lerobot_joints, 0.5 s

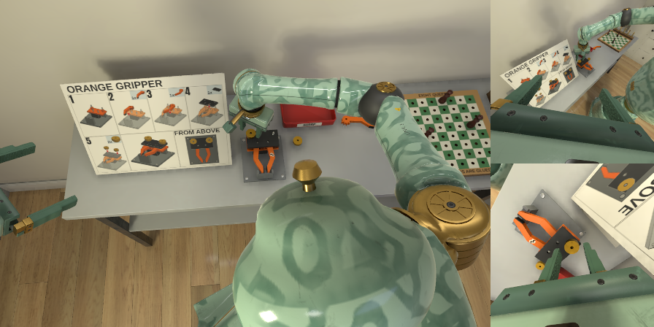R joints 69 30 -81 83 99 -100 140, 506 -163 107, 0 0 -100, 83 55 0, 42. L joints 51 72 -17 113 -86 91 -68, 423 267 466, 27 -77 -57, -96 -24 -13, 110. Torso joints 382. Base. Camera 97 67 993, 34 -17 -93, -47 -88 -1
{"right_j1.pos": 68.8, "right_j2.pos": 29.8, "right_j3.pos": -80.7, "right_j4.pos": 82.7, "right_j5.pos": 98.5, "right_j6.pos": -99.7, "right_j7.pos": 139.5, "right_grip.pos": 38, "left_j1.pos": 51.5, "left_j2.pos": 71.7, "left_j3.pos": -17.3, "left_j4.pos": 113.2, "left_j5.pos": -86.5, "left_j6.pos": 91.1, "left_j7.pos": -67.8, "left_grip.pos": 100, "t1.pos": 382.3, "forward.pos": 0.0, "left.pos": 0.0, "turn_left.pos": 0.0}

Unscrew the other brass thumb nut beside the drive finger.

{"right_j1.pos": 66.4, "right_j2.pos": 28.7, "right_j3.pos": -80.8, "right_j4.pos": 80.1, "right_j5.pos": 95.5, "right_j6.pos": -96.9, "right_j7.pos": 137.1, "right_grip.pos": 12, "left_j1.pos": 51.6, "left_j2.pos": 71.6, "left_j3.pos": -17.4, "left_j4.pos": 113.1, "left_j5.pos": -86.6, "left_j6.pos": 91.2, "left_j7.pos": -67.8, "left_grip.pos": 100, "t1.pos": 382.2, "forward.pos": 0.2, "left.pos": 0.2, "turn_left.pos": 0.0}
